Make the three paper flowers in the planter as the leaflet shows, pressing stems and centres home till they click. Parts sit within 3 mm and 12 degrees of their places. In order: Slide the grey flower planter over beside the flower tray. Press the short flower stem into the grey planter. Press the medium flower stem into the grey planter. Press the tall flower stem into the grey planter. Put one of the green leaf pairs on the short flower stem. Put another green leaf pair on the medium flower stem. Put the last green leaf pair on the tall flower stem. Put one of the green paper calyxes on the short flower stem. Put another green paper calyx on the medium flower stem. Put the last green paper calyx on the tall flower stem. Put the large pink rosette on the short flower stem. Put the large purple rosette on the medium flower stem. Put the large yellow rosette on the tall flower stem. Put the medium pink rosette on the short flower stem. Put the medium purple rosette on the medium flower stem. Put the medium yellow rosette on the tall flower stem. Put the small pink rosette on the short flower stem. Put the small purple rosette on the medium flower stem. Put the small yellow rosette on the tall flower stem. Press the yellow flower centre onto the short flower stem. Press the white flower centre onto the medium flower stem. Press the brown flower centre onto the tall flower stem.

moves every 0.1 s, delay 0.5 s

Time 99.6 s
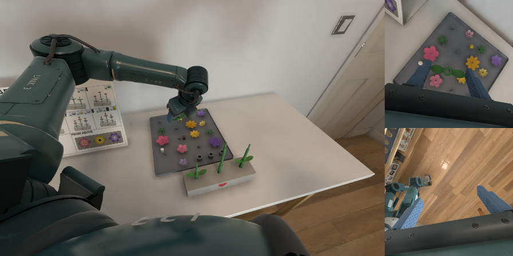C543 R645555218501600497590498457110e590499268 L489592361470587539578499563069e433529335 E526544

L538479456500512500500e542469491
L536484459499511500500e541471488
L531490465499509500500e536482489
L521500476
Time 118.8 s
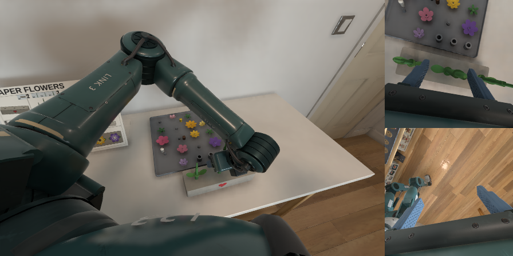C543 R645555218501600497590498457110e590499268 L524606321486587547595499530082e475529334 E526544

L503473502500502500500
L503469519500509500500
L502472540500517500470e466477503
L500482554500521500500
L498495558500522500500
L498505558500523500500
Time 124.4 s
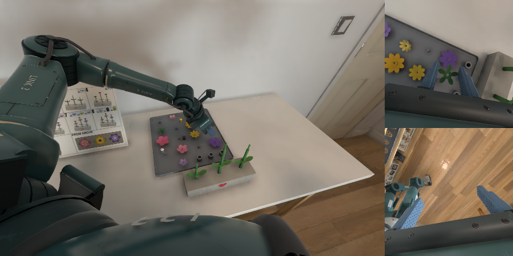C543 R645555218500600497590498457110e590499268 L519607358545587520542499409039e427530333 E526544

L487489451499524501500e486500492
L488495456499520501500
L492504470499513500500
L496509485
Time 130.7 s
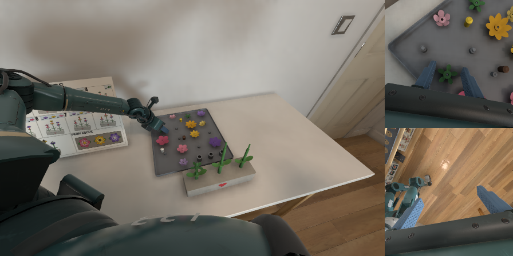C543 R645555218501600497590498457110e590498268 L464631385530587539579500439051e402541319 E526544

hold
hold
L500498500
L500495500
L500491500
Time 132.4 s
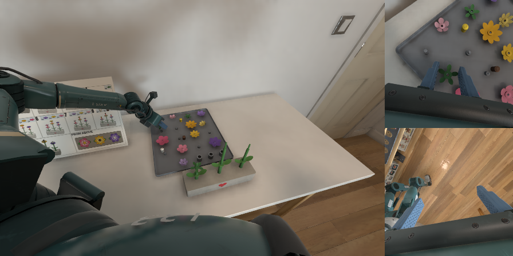C543 R645555218501600497590498457110e590498268 L464624385530587539579500439039e400540317 E526544

L542476472499480500500
L543477471499480500500e539490526
L543478470500481500500e545488526
L543478469500481500500e551489524
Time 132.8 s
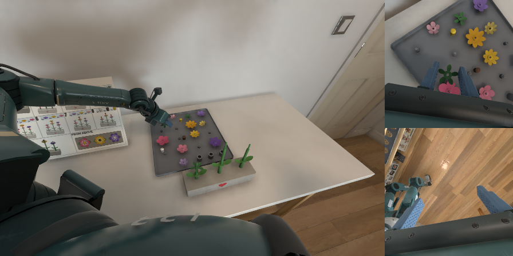C543 R645554218501600497590498457110e590499268 L473615378525587542586500448039e400538317 E526544

L543479469500480500500e557490522
L544479470500480500500e562491518
L544481470499481500500e564491512
L543482469499481500500e565492505
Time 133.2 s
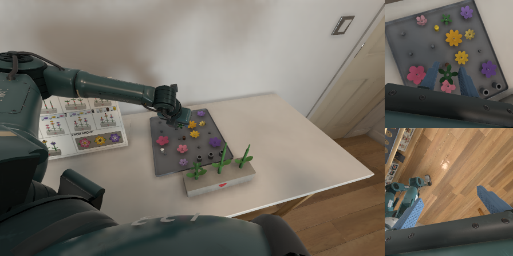C543 R645555218501600497590498457110e590499268 L491605366512587547597500475039e412536326 E526544

L544481469500480500500e566492499
L544483469500481500500e565494493
L545485468500482500500e566486485
L541490470500484500500e557484481
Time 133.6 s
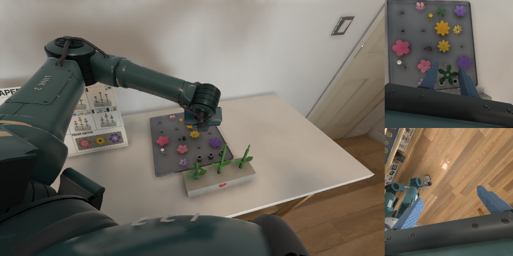C543 R645555218501600497590498457110e590499268 L513595351496587549600500508039e444531337 E526544

L535495474500487499500e547484479
L522503484500493499500e530492485
L512509492
L505508497
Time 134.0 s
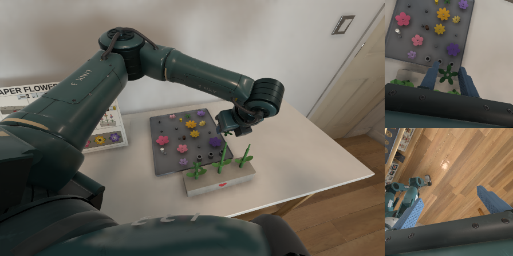C543 R645555218501600497590498457110e590498268 L532587337482587545593500536039e473526334 E526544

hold
hold
hold
hold
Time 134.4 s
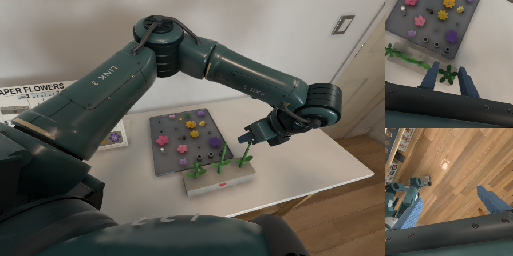C543 R645555218501600497590498457110e590498268 L543586329477587543588500548039e486522328 E526544

L500501500
L500503499500499500500
L500505499
L500506500
L500506501
L500505500
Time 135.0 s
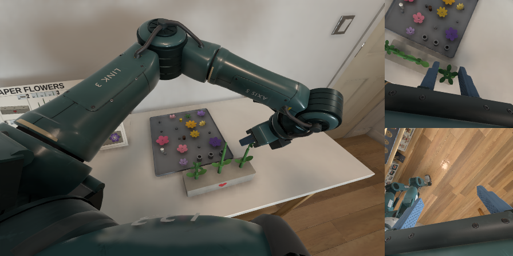C543 R645554218501600497590498457110e590498268 L543588329477587543588499548039e488523327 E526544

L500505500
L500506500
L500506500
L500506500
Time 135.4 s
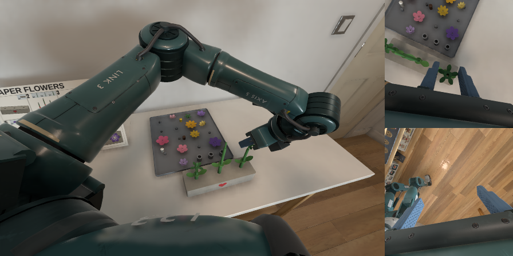C543 R645554218501600497590498457110e590498268 L543590328477587543588500548039e488524327 E526544

L500505500
L500505500
L500504500
hold
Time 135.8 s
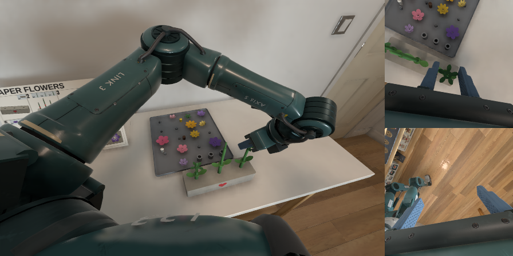C543 R645554218501600497590498457110e590498268 L543592328477587543588500548039e488525328 E526544

hold
L500500500500500500514
L500500500500500500512
hold
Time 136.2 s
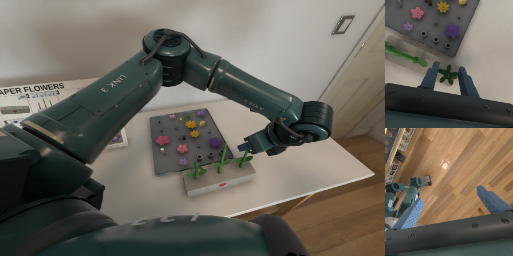C543 R645554218501600497590498457110e590498268 L543595328477587543588499548039e489526328 E526544

hold
hold
L495498508
L488495520
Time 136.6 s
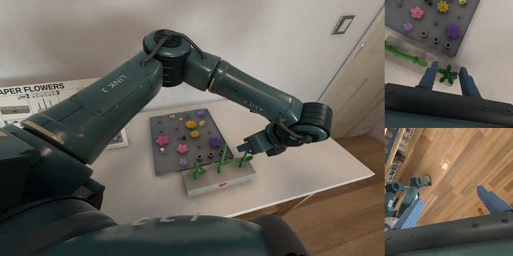C543 R645554218501600497590498457110e590498268 L543595328477587543588499548048e489527328 E526544

L479499534
L472505545500499500496
L468510551500498500500
L468512552500498500500
L468513552500498500500
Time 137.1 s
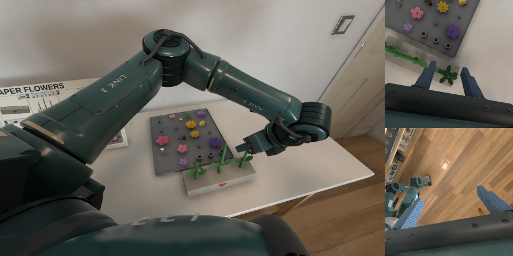C543 R645555218501600497590498457110e590498268 L543595330477587543588499548051e488526328 E526544

L468514551
L467515551501498500500
L467515552501498500500e479506503
L469516551500498500500
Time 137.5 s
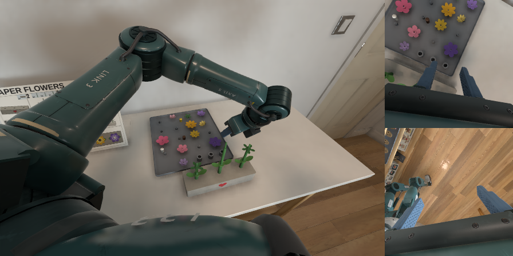C543 R645554218501600497590498457110e590498268 L531596348476587542587499550047e474527334 E526544

L470517551500498500500
L469519550
L470520549501499500500
L472522546501498500500
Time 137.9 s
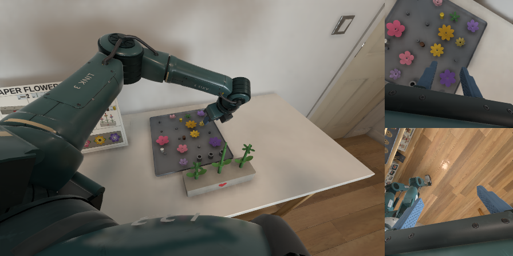C543 R645554218501600497590498457110e590498268 L517602370475587542585500552047e461531337 E526544

L477523539
L485521527
L493519515
L498513506
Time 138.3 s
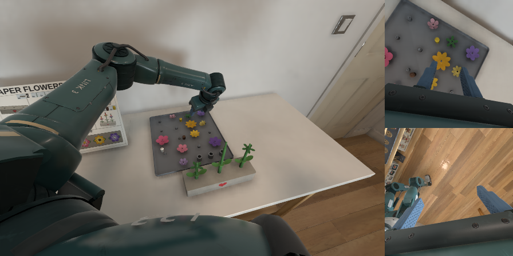C543 R645554218501600497590498457110e590498268 L503610393474587541584500554047e456535337 E526544

L501505501
hold
L501500500500499500500
hold
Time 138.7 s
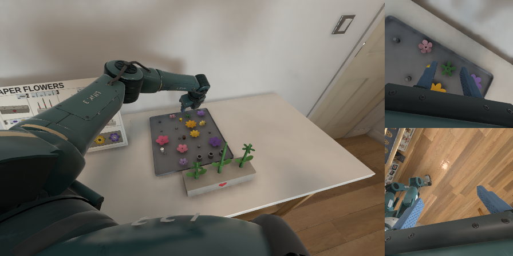C543 R645554218501600497590498457110e590498268 L492619409473587540583500556047e459545337 E526544

hold
L500505500
L500511500
L501513500
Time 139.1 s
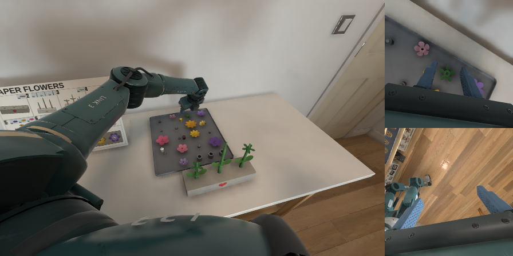C543 R645554218501600497590498457110e590498268 L491623411473587541583500556047e460547337 E526544

L501512500500501499500
L500510499
L499508500500500500500
L500505500
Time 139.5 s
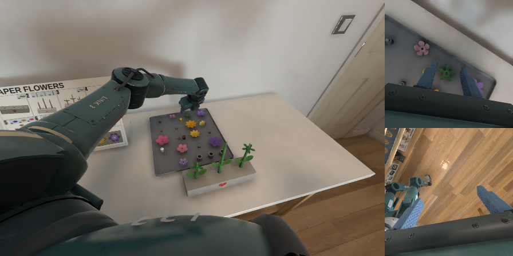C543 R645554218501600497590498457110e590498268 L492623411472587541582500557047e461548337 E526544

L501503500
hold
hold
L500500500500500500488
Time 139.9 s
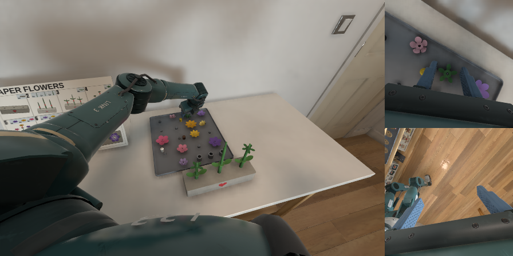C543 R645554218501600497590498457110e590498268 L492629411474587541583499556047e462551336 E526544

hold
hold
hold
hold
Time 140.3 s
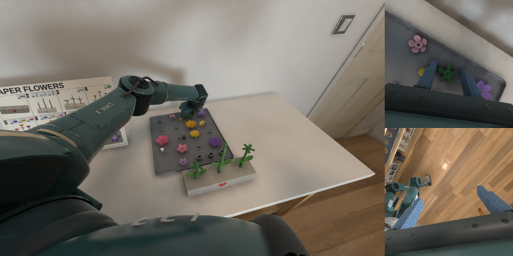C543 R645554218501600497590498457110e590498268 L492630411473587541583499556047e464553336 E526544

L500497500
L500493500
L499489500
L499488500
L500488500
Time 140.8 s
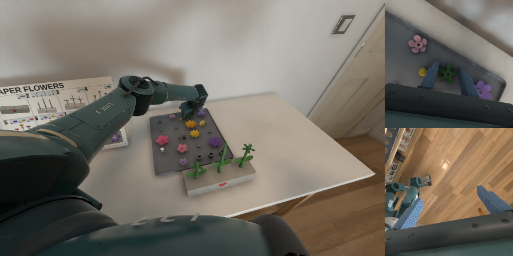C543 R645554218501600497590498457110e590498268 L492630411473587541583499556039e463553336 E526544

L501491500
L500495500
hold
hold
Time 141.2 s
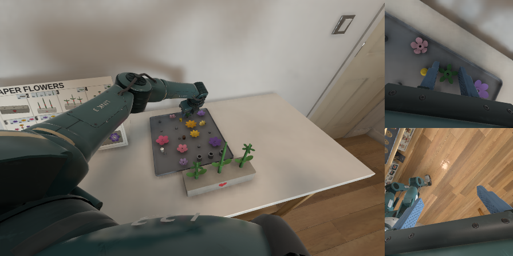C543 R645554218501600497590498457110e590498268 L492627411473587541583499556039e462551336 E526544

hold
L503489492
L507478482500501500500
L510472470500502500500
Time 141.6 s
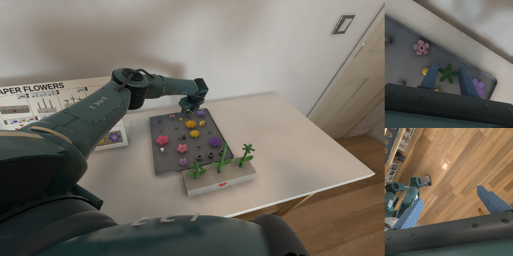C543 R645554218501600497590498457110e590498268 L492623411473587541583499556039e461548337 E526544

Re500500501 L513471461500503500500e480470501
L515470456500504500500
L516470453499504500500
L516471452499503501500
L516472451499503501500
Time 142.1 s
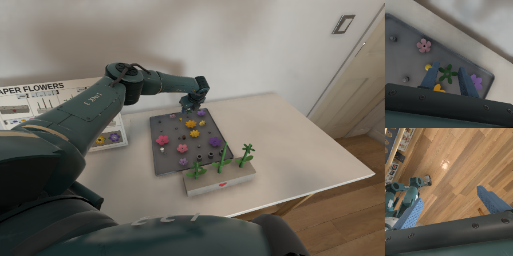C543 R645554218501600497590498457110e590498268 L493619407473587541583499556039e457544337 E526544

L517473450499504500500
L518474450499504500500
L518475451499504501500e511482497
L519476450499503501500e515480496
